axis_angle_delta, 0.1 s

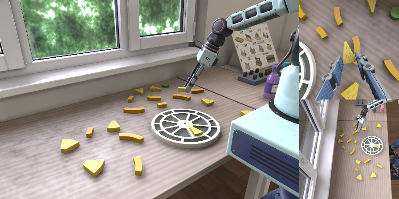R 570 -202 83, 29 31 -91, 74 -68 1, 32. Base. Camera -126 521 466, 74 -53 -42, -58 -81 0

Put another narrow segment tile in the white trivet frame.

position: -1.6 1.1 0.0; rotation: 0.00 0.00 1.00 9.5; gripper: 2.8
